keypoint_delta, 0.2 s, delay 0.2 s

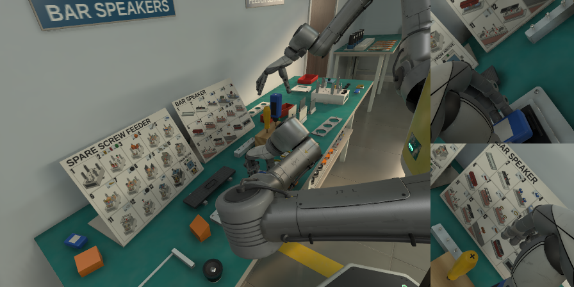R 221 311 962, 0 100 0, -95 0 30, 104, tips 9 -10 133, 25 112 135, 7 113 135, -11 113 131. L 104 517 664, -2 100 0, 78 2 -62, 30, tips 14 -22 134, 26 -69 135, 7 -69 136, -11 -47 60. Base. Camera 565, -5 49 87, 99 11 0

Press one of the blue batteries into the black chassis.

R500500500 L501504500486501510509501491t501476494i498512496m498512495r500500500
